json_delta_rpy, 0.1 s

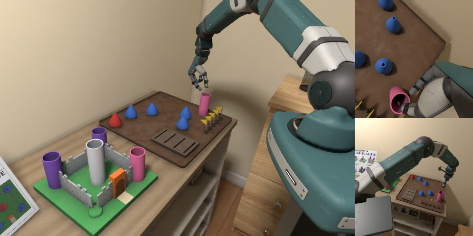R 261 -554 136, -49 36 -80, 64 -47 -60, 10, tips 16 29 124, 15 65 126, 6 43 74. Base. Camera 402 454 557, -4 -86 -51, -100 -1 9

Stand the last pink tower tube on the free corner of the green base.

{"arm": {"position": {"x": 0.1, "y": 0.0, "z": -10.1}}}
